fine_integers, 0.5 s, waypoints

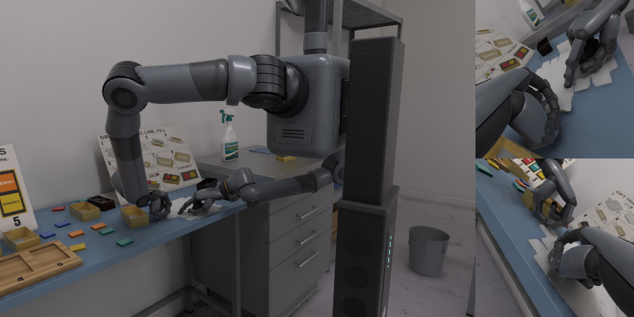R 450 42 787, 34 13 -93, 85 37 37, 0, tips 35 77 94, 30 110 121, 6 41 64, -13 37 60. L 526 133 803, -2 -23 -97, -31 93 -21, 0, tips 17 -39 107, 24 -52 109, 6 -44 72, -13 -41 64. Base. Camera -266 852 1229, 54 -81 -21, -83 -55 -2
45016,4249,78652,15861,24180,4472,0,3536,7739,9432,2953,11023,12111,560,4051,6450,-1298,3718,5966,52646,13300,80316,4846,-30257,3411,0,1743,-3934,10697,2434,-5155,10855,560,-4381,7216,-1318,-4053,6417,0,0,0

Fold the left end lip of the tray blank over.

44979,4180,78295,15894,24245,4283,0,3502,7762,9452,2858,10460,12265,560,4052,6440,-1301,3702,5948,52625,13112,80842,4834,-30157,3767,0,1753,-4029,10604,2434,-4951,10749,560,-4389,6674,-1324,-4158,5977,3,3,-1
